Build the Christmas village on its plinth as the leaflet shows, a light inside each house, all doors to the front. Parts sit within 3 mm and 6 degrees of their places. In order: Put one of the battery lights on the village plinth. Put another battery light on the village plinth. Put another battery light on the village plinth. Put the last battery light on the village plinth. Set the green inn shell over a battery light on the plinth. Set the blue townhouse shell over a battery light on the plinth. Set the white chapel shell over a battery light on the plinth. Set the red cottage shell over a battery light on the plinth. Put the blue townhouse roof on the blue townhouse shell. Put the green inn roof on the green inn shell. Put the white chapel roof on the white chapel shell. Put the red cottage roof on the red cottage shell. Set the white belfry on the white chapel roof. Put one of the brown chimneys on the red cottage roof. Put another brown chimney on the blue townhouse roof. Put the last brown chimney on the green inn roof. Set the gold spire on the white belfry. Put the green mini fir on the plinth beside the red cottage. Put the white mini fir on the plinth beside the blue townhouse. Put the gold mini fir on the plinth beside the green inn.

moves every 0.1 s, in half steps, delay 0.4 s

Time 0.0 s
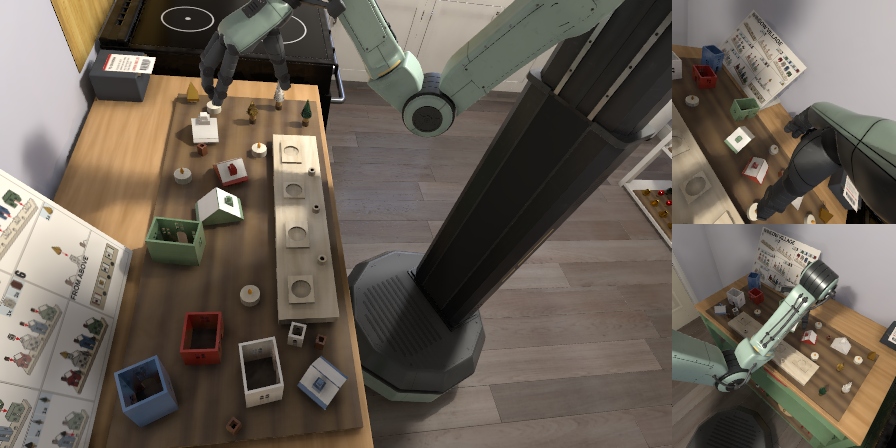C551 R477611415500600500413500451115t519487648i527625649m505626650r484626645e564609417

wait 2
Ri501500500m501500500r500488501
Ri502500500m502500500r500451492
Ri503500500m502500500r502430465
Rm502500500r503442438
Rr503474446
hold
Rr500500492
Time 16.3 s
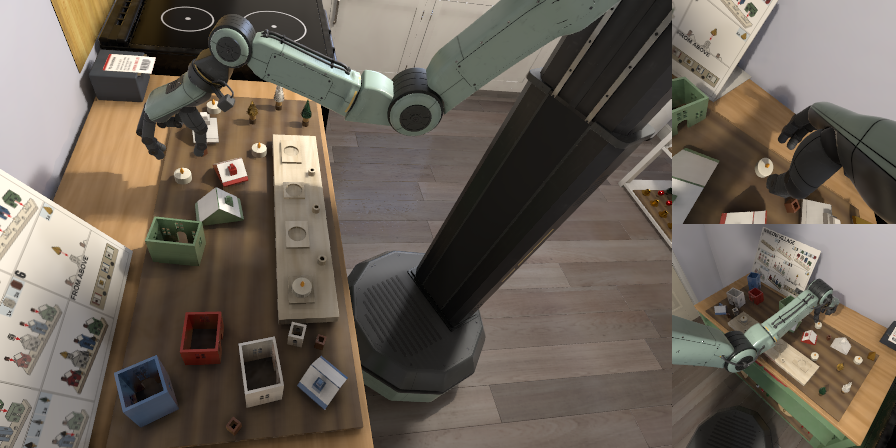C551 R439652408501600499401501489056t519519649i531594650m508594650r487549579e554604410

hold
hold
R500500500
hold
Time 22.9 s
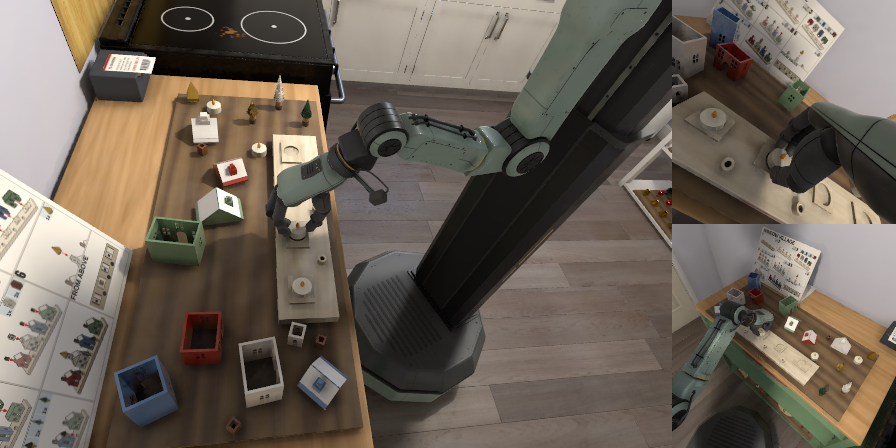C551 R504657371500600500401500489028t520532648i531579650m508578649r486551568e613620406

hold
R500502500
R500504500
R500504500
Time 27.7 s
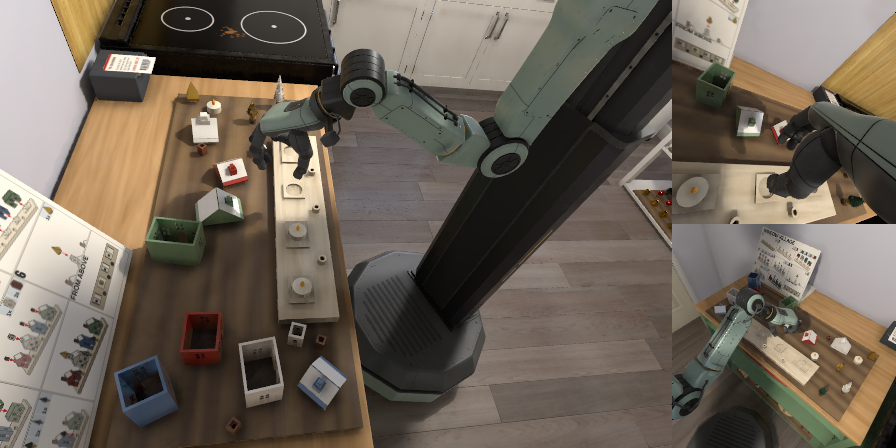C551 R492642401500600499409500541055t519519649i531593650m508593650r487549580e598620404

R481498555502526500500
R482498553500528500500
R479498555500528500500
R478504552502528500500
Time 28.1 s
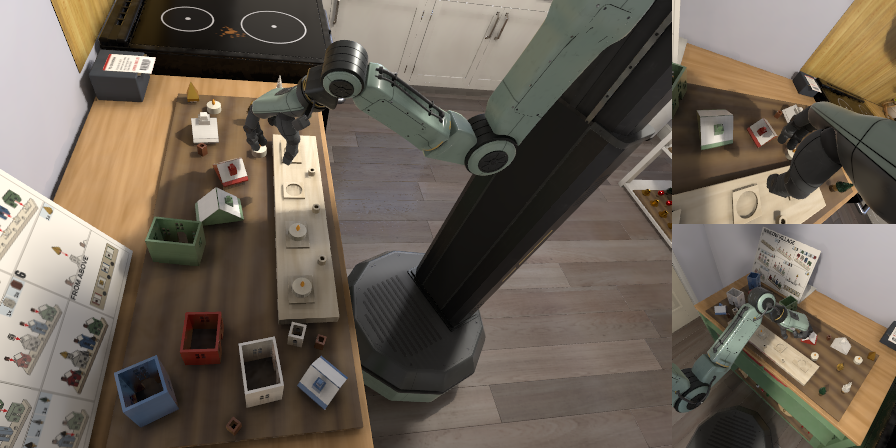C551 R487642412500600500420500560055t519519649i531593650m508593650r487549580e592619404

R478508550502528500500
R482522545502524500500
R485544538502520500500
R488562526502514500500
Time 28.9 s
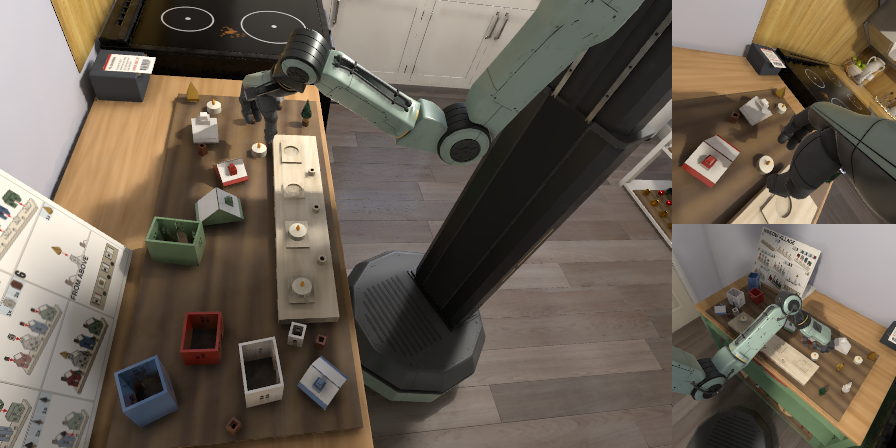C551 R479649434500600500448500586055t519519649i531593650m508593650r487549580e581616406

R500522500
R500512500
hold
hold
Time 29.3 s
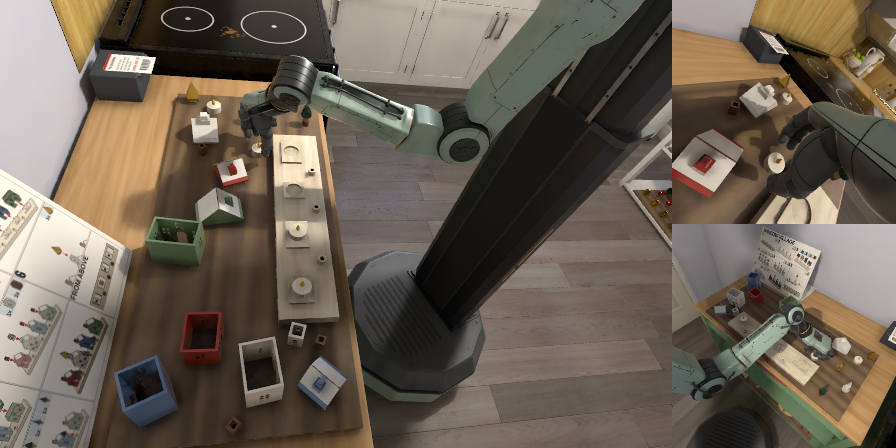C551 R478662435500600500450500587055t519519649i531593650m508593650r487549580e581616406

hold
Rt500504500i500496500m500496500
Rt500505500i500494500m500495500
Rt500505500i500494500m500495500
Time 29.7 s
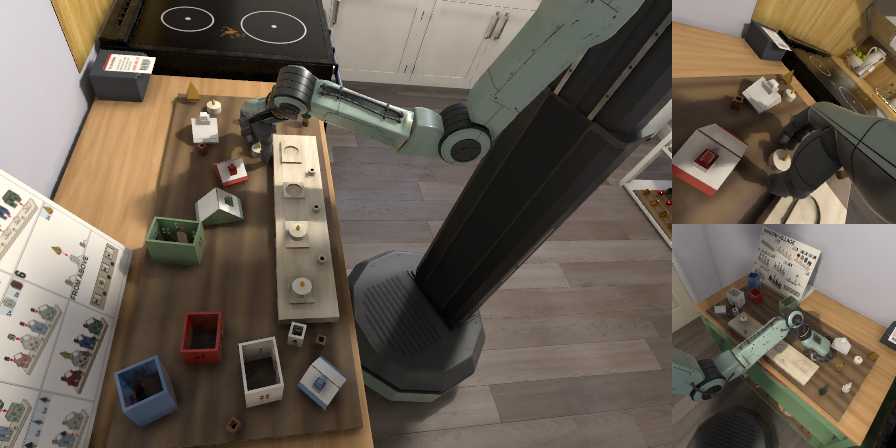C551 R477664435500600500450500586055t519519649i531593650m508593650r487549580e582617406

Rt500504500i500494500m500495500
Rt500504500i500494500m500495500
Rt500504500i500494500m500495500
Rt500504500i500493500m500495500
Rt500504500i500493500m500495500
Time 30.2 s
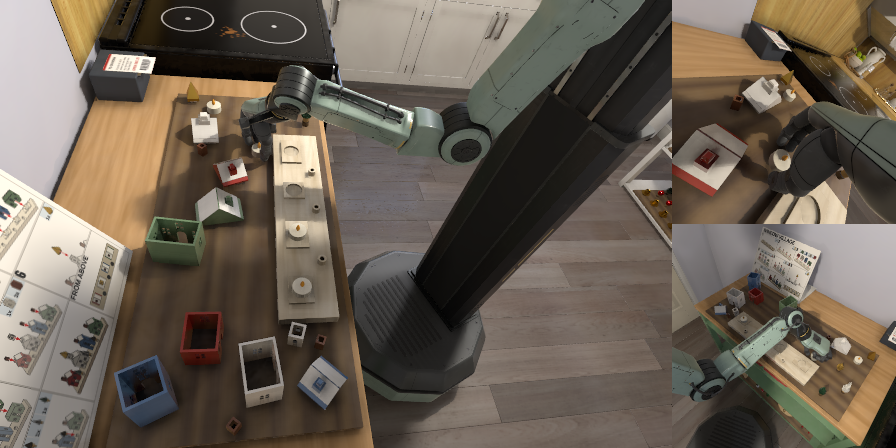C551 R477664435500600500450500586043t519525649i531586650m508587650r487549580e582617406

Rt500505500i500493500m500495500
Rt500501500i500496500m500495500
Rt500503499i499497499m500499499
Rt501507498i499496498m500498498r500500498
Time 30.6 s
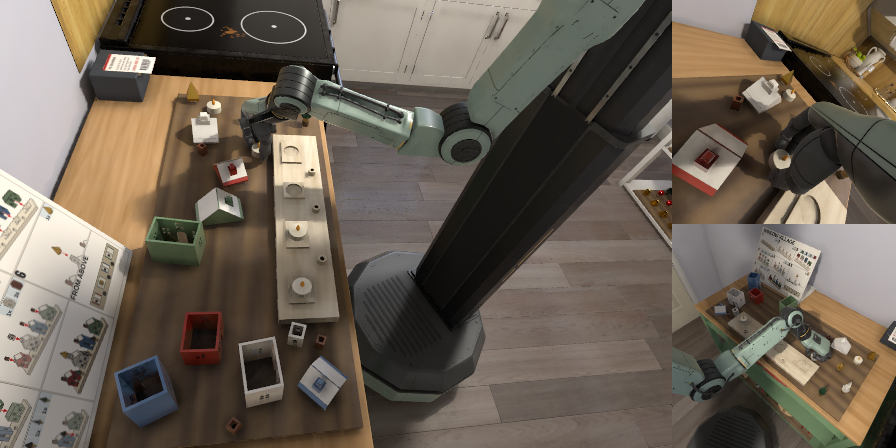C551 R477664435500600500450500586031t520529649i531578650m508580650r487549580e582617406

Rt501512497i499495498m500497498r500500496
Rt501512498
Rm500496499r500500497
R500496500i499494498r500500497
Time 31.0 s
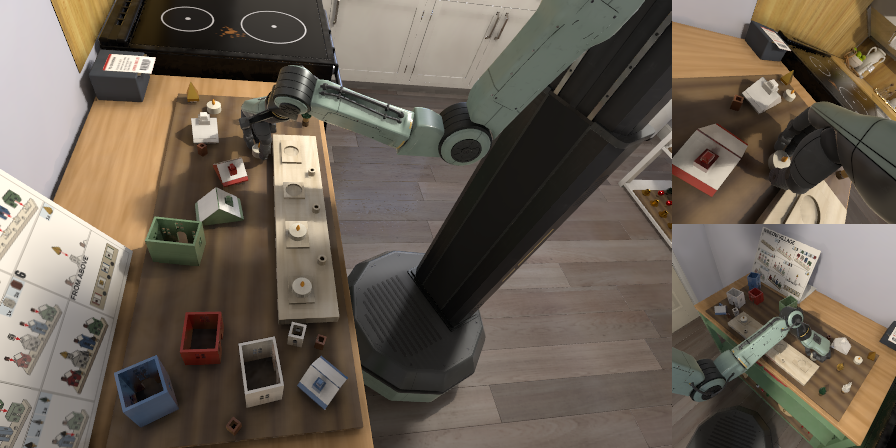C551 R477664435500600500450500586029t519529649i531575650m508578649r487549579e582617406

R500490500r500500497
R500482500r500501497
R502472502r500501497
R502460502
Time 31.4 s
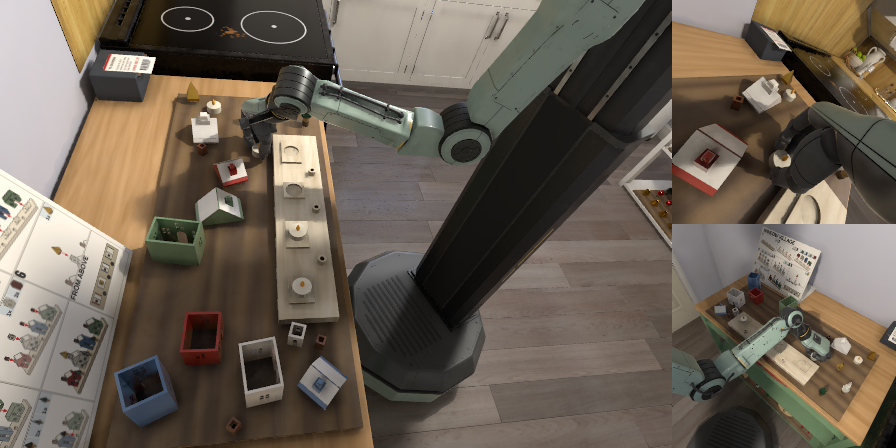C551 R478664435500600500450500586028t519531649i531576650m508578650r487549574e582617406

R502448500r500501497
R504442493500496500500
R508442483500492500500
R516458473500486498500r500501498
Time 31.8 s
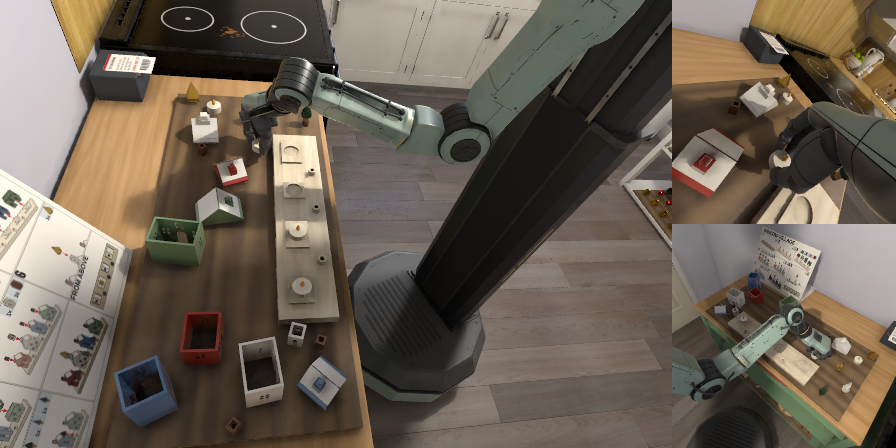C551 R478657435500600500450500586027t519530649i531576650m508578650r487550571e581616407

R524482465500480498500
R530498460500476500500
R533504456500474500500
R533504456500474500500
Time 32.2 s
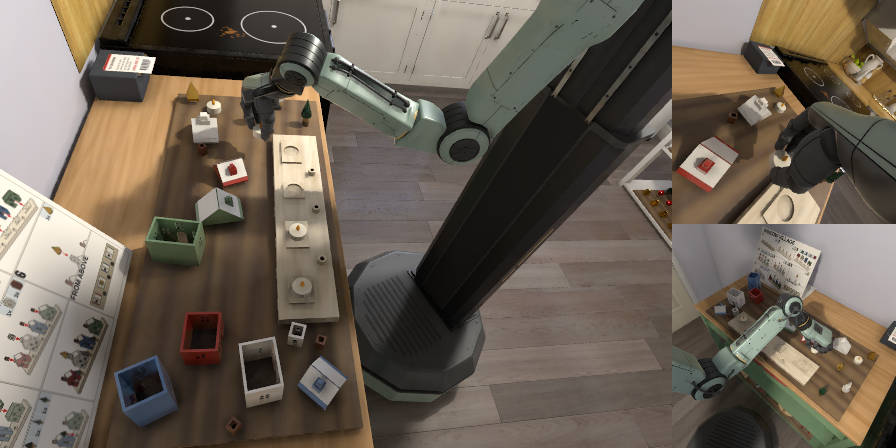C551 R480646432500600500444500583027t519530649i531576650m508578650r486551568e582617406

R531502456498476500500
R531500456498476500500
R529502453500476500500
R529502453500476500500
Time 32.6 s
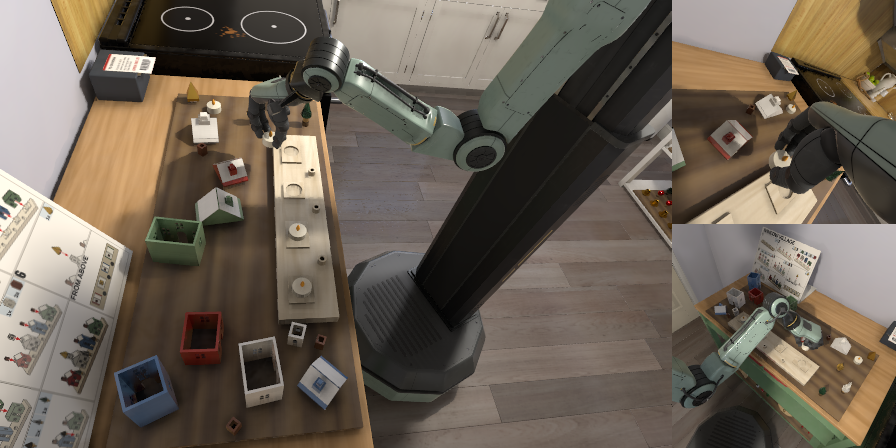C551 R487646422499600501430499571027t519530649i531576650m508578650r486552567e592619405

R529500453498474500500
R528500457498476500500
R526504459498478498500
R522514466498480498500
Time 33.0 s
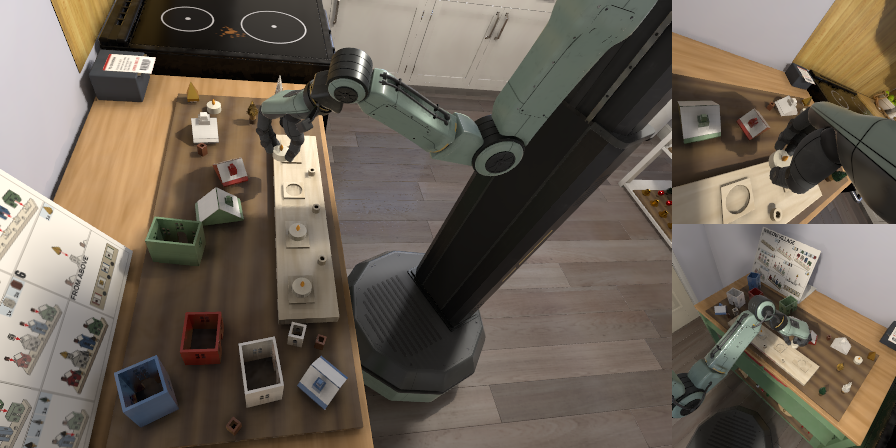C551 R493646412499600501418499557027t519530649i531575650m508578650r486552567e601620404

R516528475498486500500
R509536486500492502500
R504538493
R502530498
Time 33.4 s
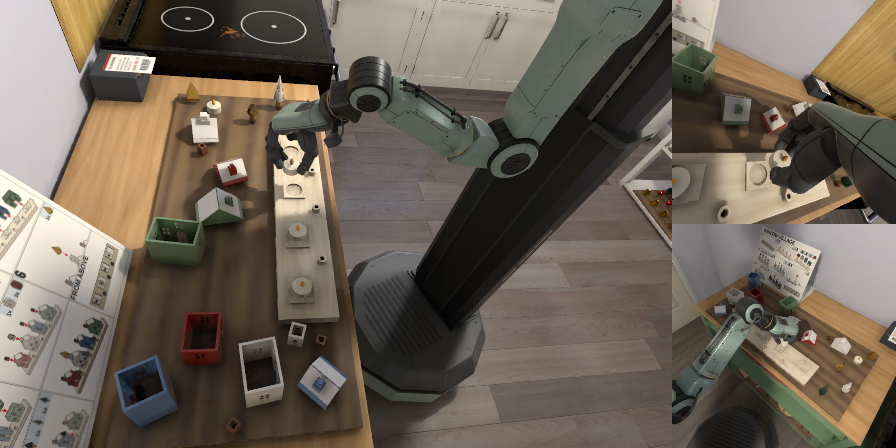C551 R499647403500600500409500541027t519530649i531575650m508578650r486552567e608620405

R500518500
R500508500
R500502500
hold
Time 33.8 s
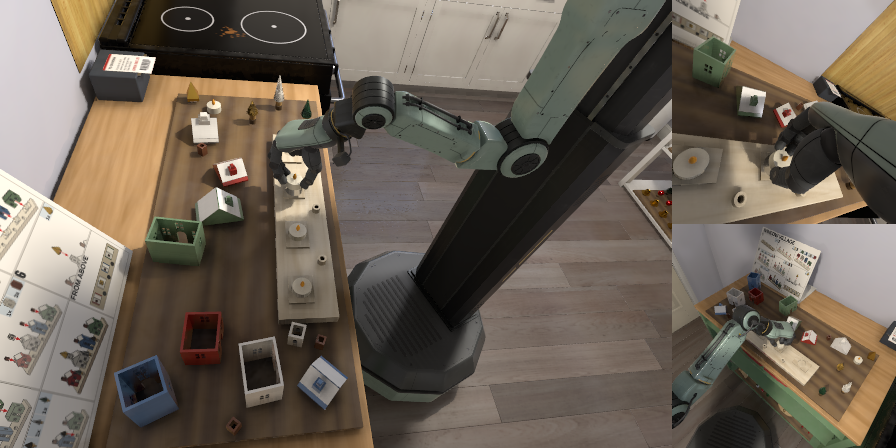C551 R500655401499600500408499538027t519530649i531575650m508578650r486552567e613620406

hold
R500500500
R500502500
R500504498
hold
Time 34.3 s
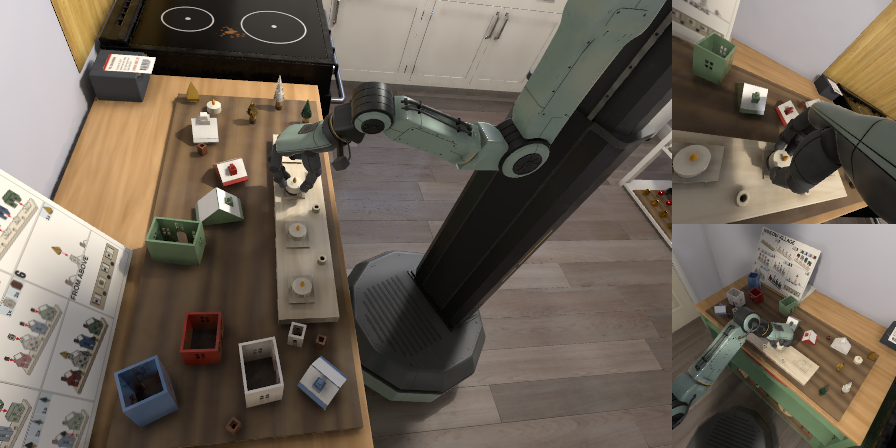C551 R500656401499600500408499538027t519530649i531575650m508578650r486552567e613620406

R500502498
R500502498
R500504498
R500504500
R500504500
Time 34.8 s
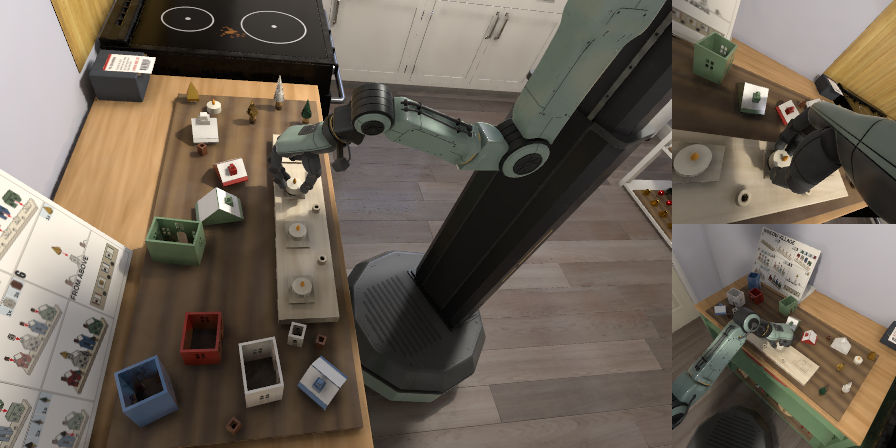C551 R500656401499600500408499538027t519530649i531575650m508578650r486552567e613620406

hold
R500502500
R500502500
R500502500
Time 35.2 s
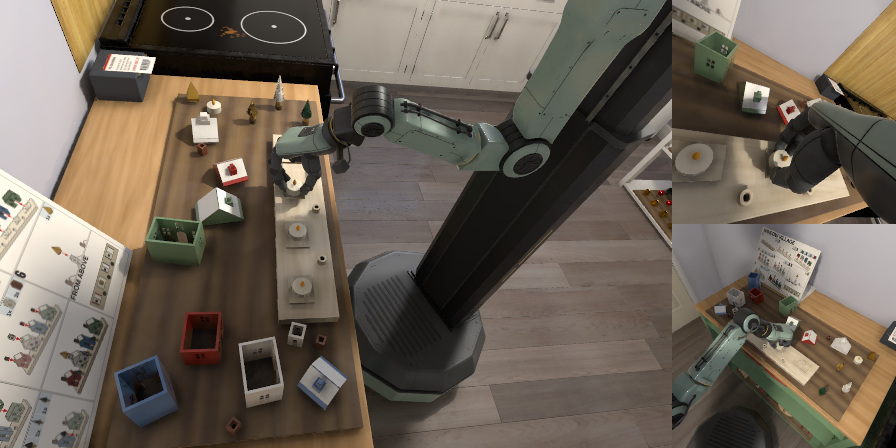C551 R500657401499600500408499538027t519530649i531575650m508578650r486552567e613620406

R500502500
R500504500
hold
R500500500
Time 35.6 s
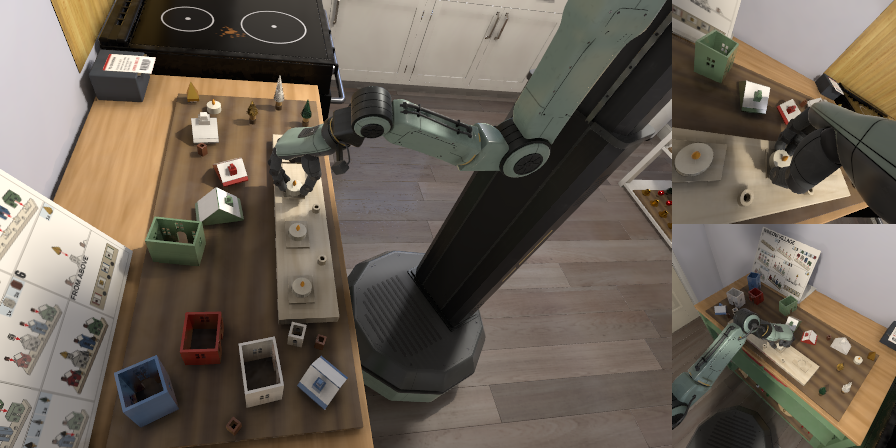C551 R500658401499600500408499538027t519530649i531575650m508578650r486552567e613620406

hold
hold
hold
hold
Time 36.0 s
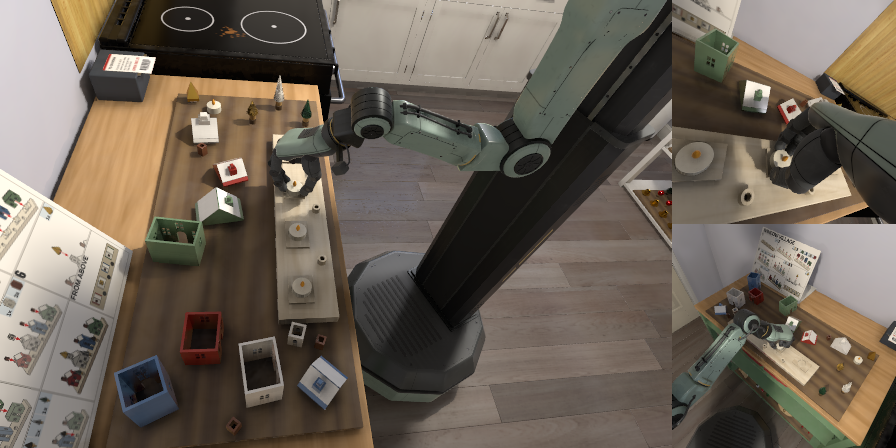C551 R501658401499600500408499538027t519530649i531575650m508578650r486552567e613620406

hold
Rt502508498i499496499m500497499
Rt501503500i500499500m500499500
Rt500499500i500501500m500501500
hold
Rt500499500i500501500m500501500
Ri500501500m500501500
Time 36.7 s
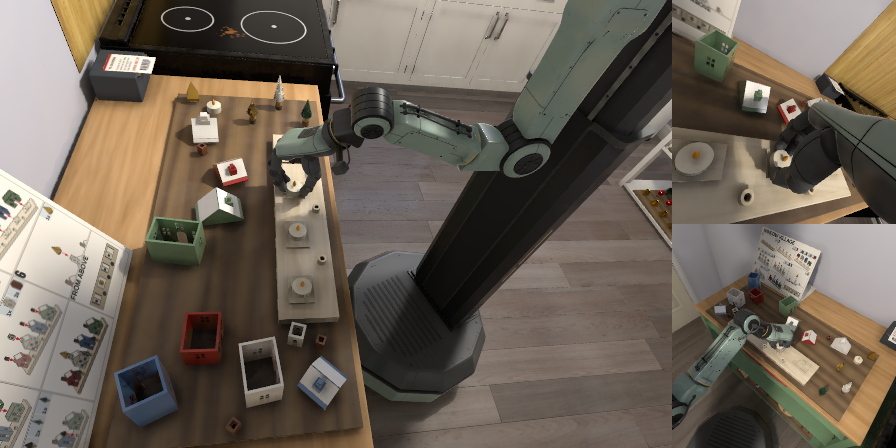C551 R500658401499600500408499538028t519530649i531576650m508578650r486552567e613620406

Rt500497500i500503500m500503500
Rt500494500i500508500m500507500r500499504
Rt500492500i500512500m500509500r500498506
Rt500492500i500512500m500510500r500499507
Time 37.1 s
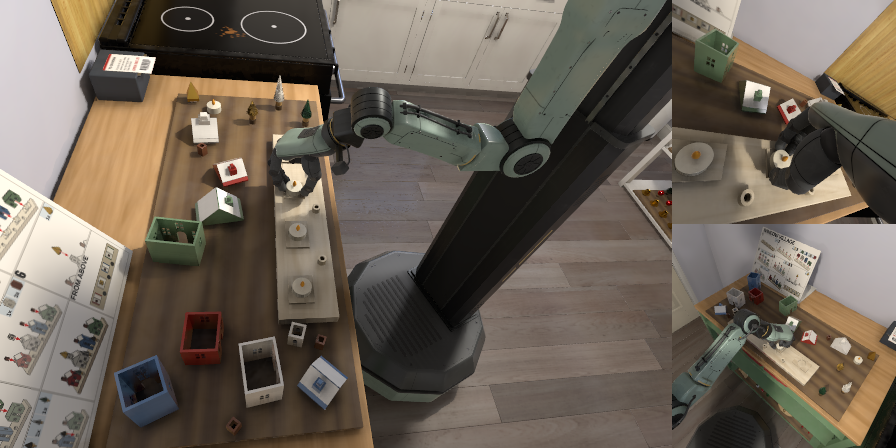C551 R500658401499600500408499538031t519528649i531577650m508580650r486552567e613620406

Rt500496500m500506500r500499507
Rr500499506
Rr500499504
Rr500499502
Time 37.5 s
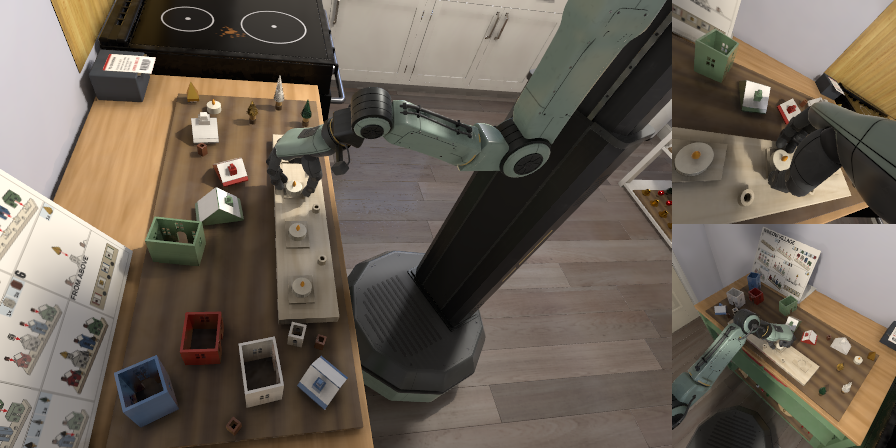C551 R500658401499600500408499538047t519522649i531587650m508588650r487550572e613620406

R500498500
R500492500r500500501
R500484500
R500474500
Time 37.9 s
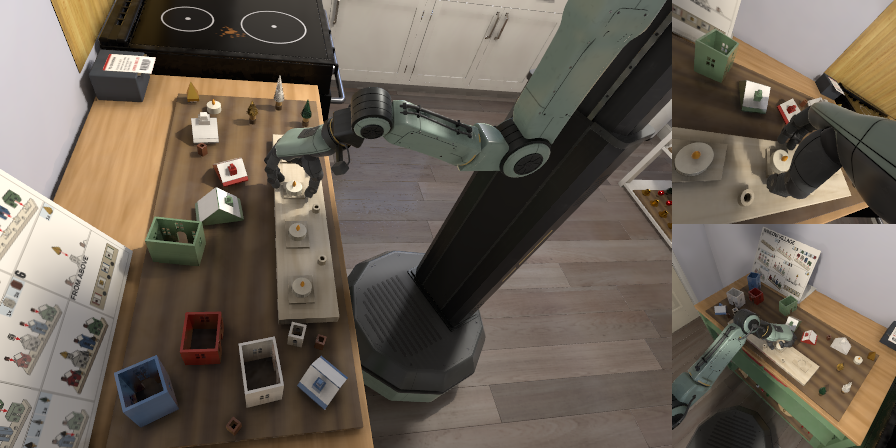C551 R500658401499600500408499538055t519519649i531593650m508592650r487549579e613620406

R500462500
R500448502
R496440509500498498500
R484440525500494498500
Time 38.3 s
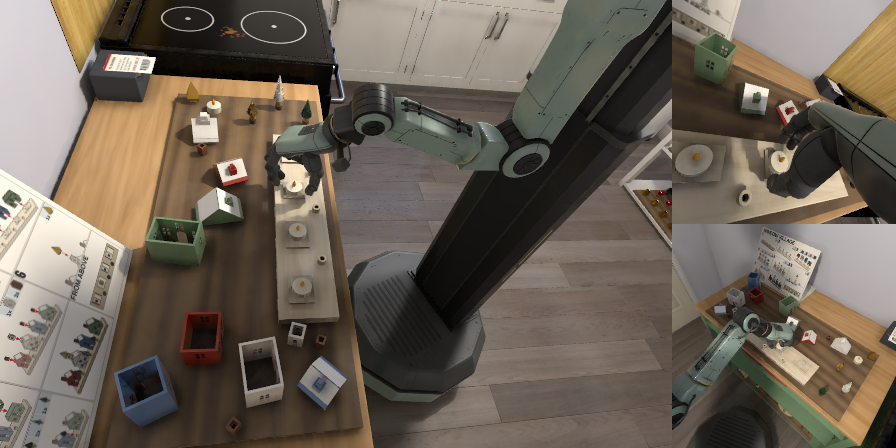C551 R500655401499600500408499538055t519519649i531593650m508592650r487548580e613620406

R468444542500488500500
R457466556500484500500
R449486562500484498500
R444496565500484498500
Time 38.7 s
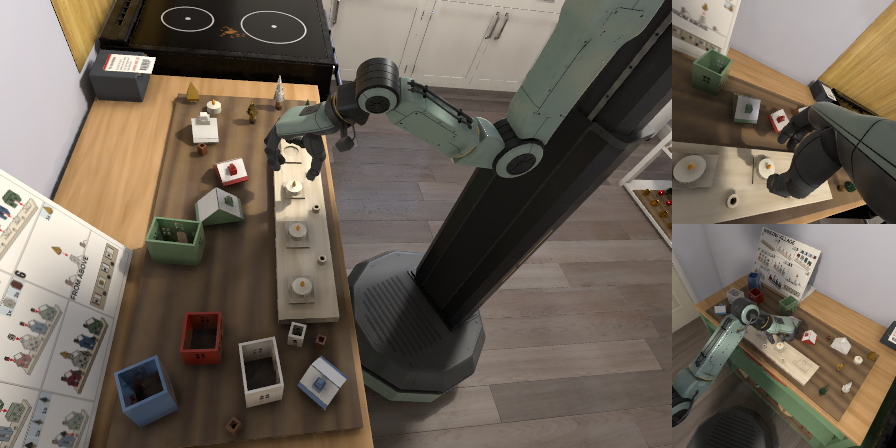C551 R499642403499600500407499536055t519519649i531593650m508593650r487549580e607620405

R444498565500482500500
R448500564500482502500
R452500565500484502500
R454498565502484502500
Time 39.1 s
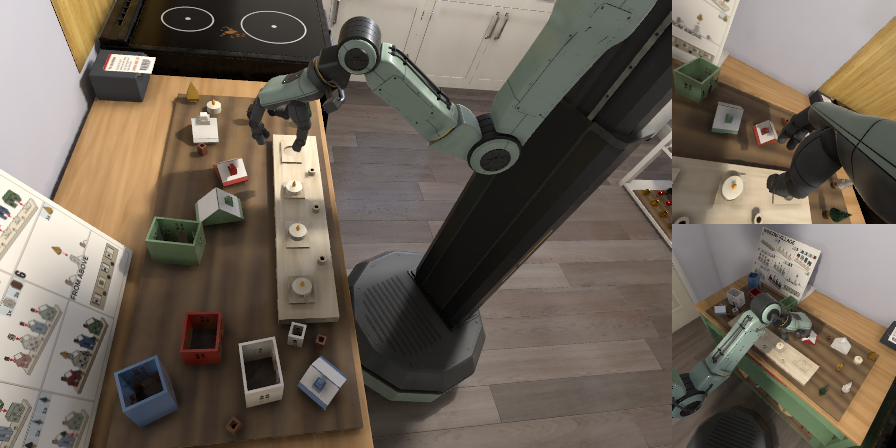C551 R488637416500600500403500524055t519519649i531593650m508593650r487549580e594619406

R454498565502482500500
R452498565500482500500
R450498567500484502500
R450498567502484502500
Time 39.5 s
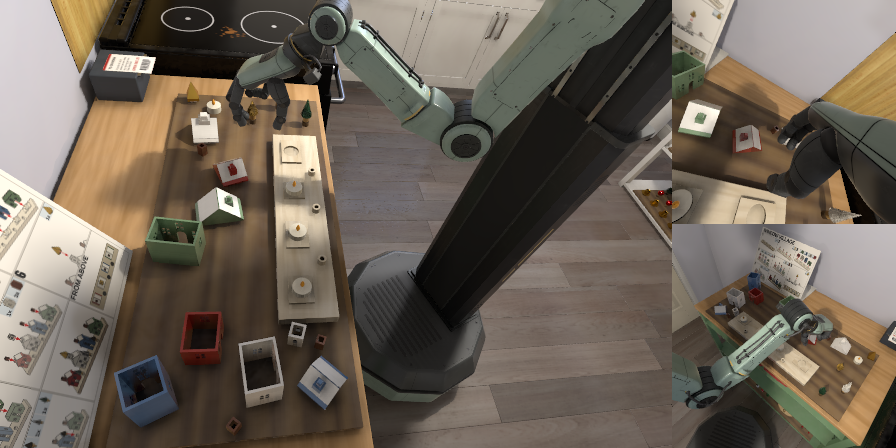C551 R477637431500600500401500511055t519519649i531593650m508593650r487549580e582616412

R450498567502482502500
R450498567500482502500
R448496564500484500500
R447498564502484500500
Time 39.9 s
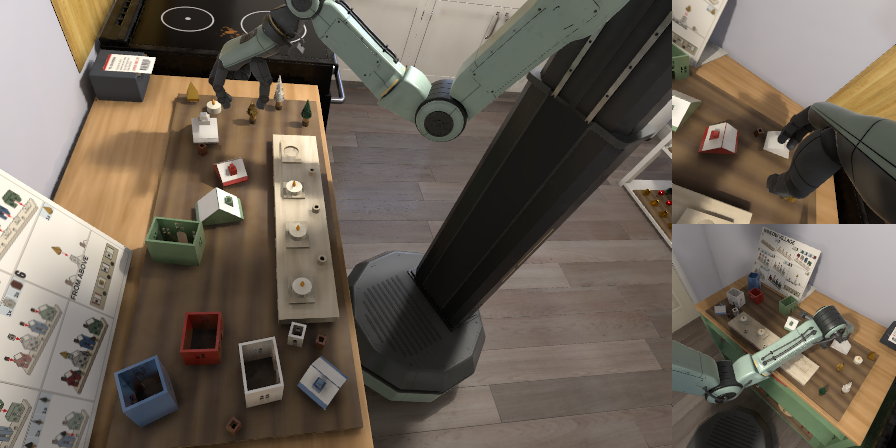C551 R466637446500600500400500497055t519519649i531593650m508593650r487549580e570611421

R447502562502484502500
R453514555500484502500
R458524548500486502500
R470544534502490502500
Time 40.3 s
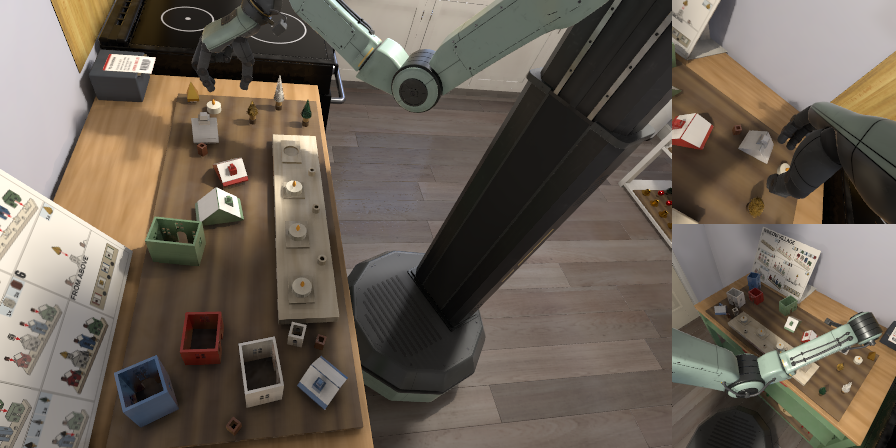C551 R454637460501600500401501483055t519519649i531593650m508593650r487549580e556602432

R485568519
R497578503
R503574497502500502500
R503560495
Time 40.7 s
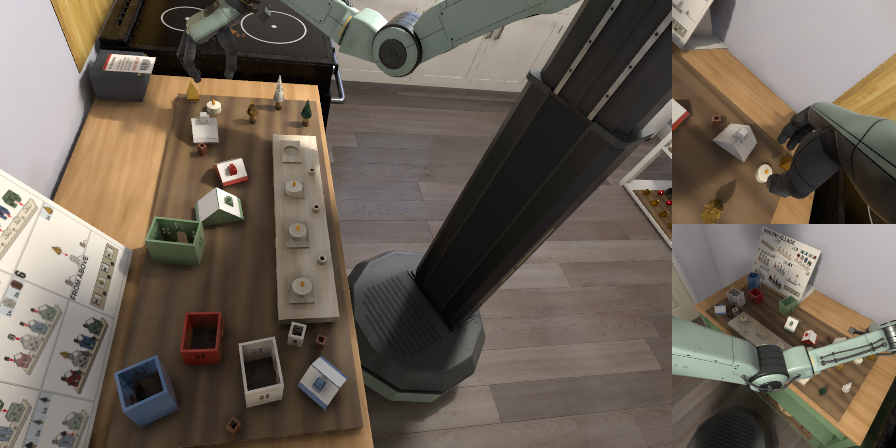C551 R445643471501600499404500472055t519519649i531593650m508593650r487549580e546591441

R501548496
R498534498
R498522500
R500510500
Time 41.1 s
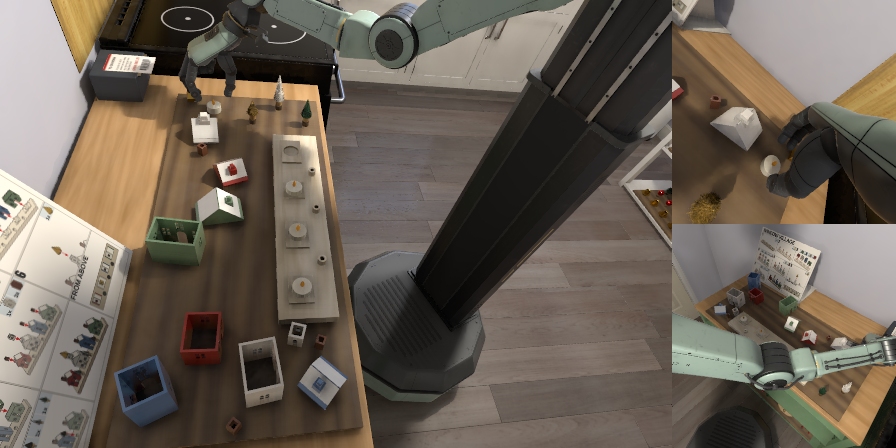C551 R445658472500600499404500472055t519519649i531593650m508593650r487549580e546590442

hold
R500500500
hold
Rt500501500i500499500
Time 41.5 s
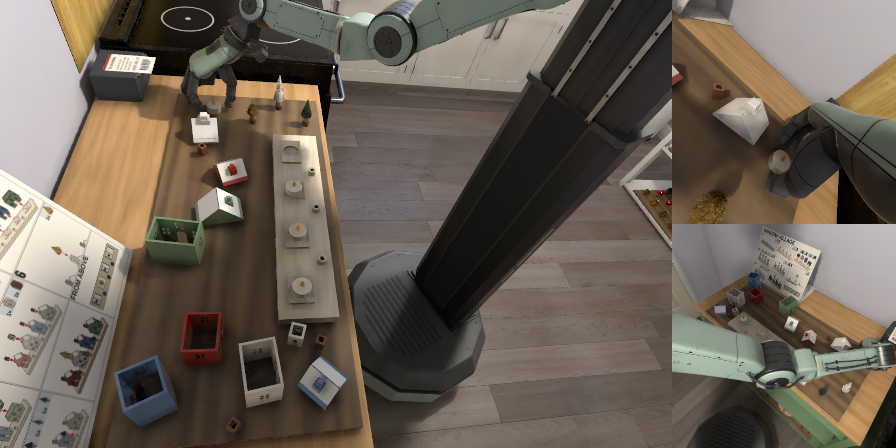C551 R444664472500600500404500472055t519519649i531593650m508593650r487549580e545588443

Rt500505500i500496500m500496500
R498502502t500506500i500495500m500495500
Rt500505500i500494500m500495500
Rt500505500i500494500m500495500
Rt500505500i500494500m500495500
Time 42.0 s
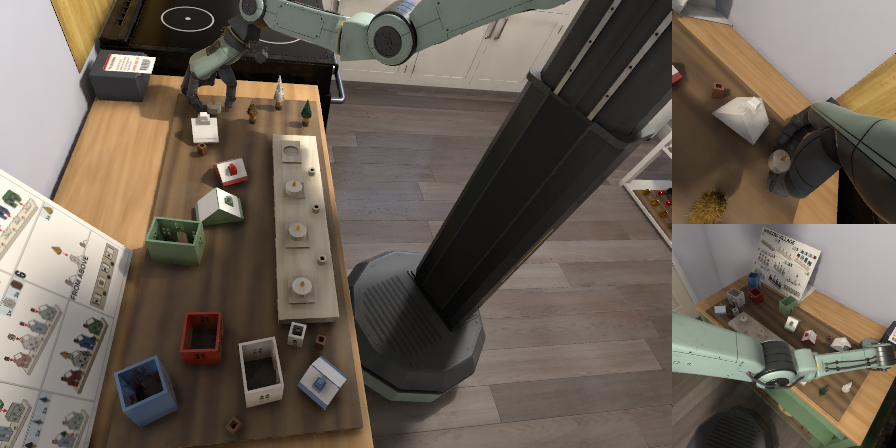C551 R444664472499600500404499472054t519519649i531592650m508592650r487549580e545588443

Rt500505500i500494500m500495500
Rt500505500i500494500m500495500
Rt500505500i500494500m500495500
Rt500506500i500494500m500495500
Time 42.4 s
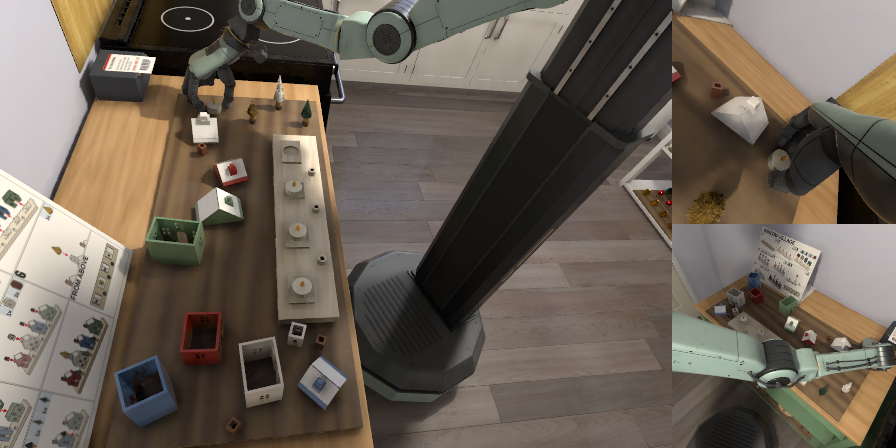C551 R444664472499600500404499472040t519526649i531584650m508585650r487549580e544588443

Rt500502500i499498500m500499500
Rt501506498i499497499m500499499r500500499
Rt501510497i499495498m500497498r500500496
Rt501512497i499494498m500495498
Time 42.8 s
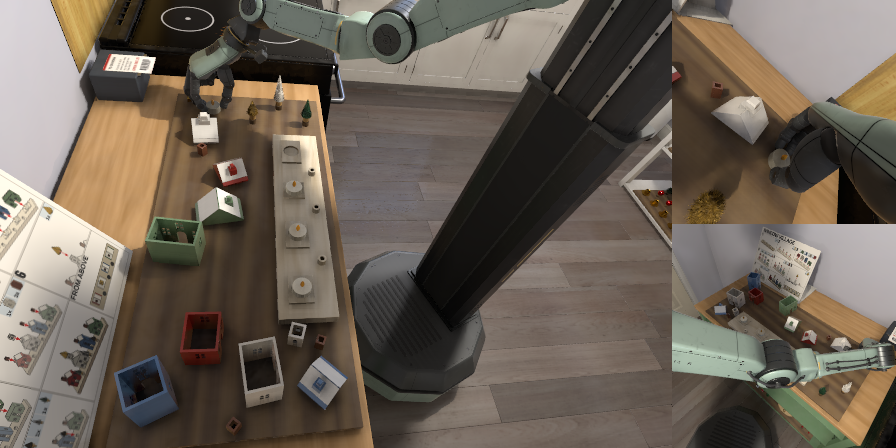C551 R444664472499600500404499472029t519530650i532578651m508579650r487549580e544588443

Rr500500496
Rr500500497
R500496500r500500497
R498490500r500501497
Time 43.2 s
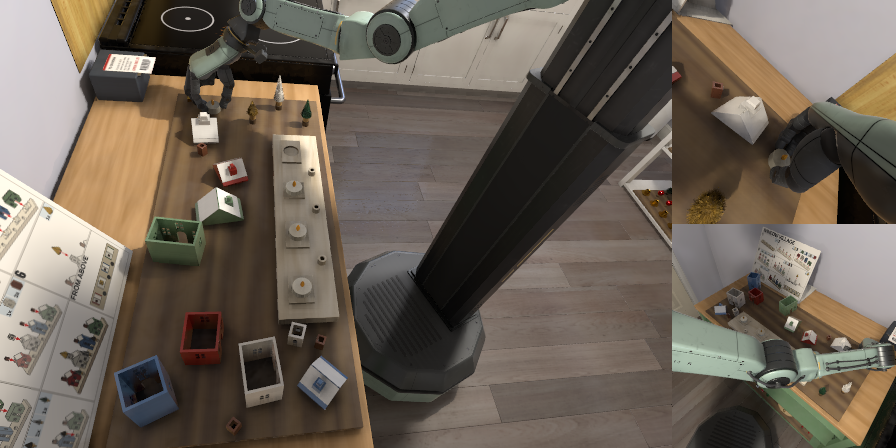C551 R444664472499600500404499472028t519532649i531578650m508579650r487549577e544588443

R498482500
R500472500r500501497
R500460502
R500448502r500501497
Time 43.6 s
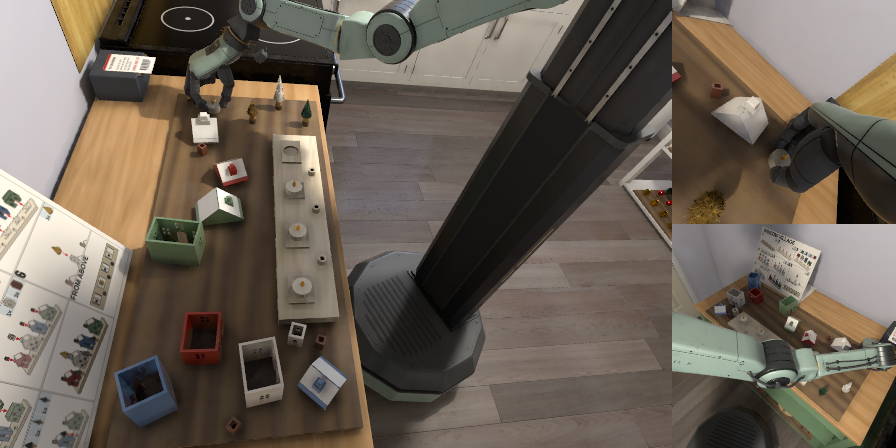C551 R444663472499600500404499472028t519532649i531578650m508579649r487549573e544588443

R502436502
R504428501
R514430493r500501499
R529436480498502498500
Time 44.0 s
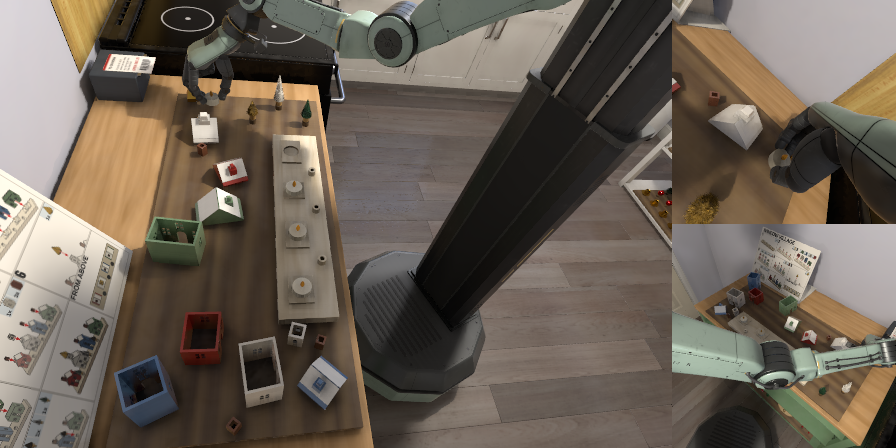C551 R444654472499600500404499472028t519532649i531578650m508579649r487550569e545589442

R544454467498504498500
R557478456500506498500
R563498449500506498500
R563506447498506498500
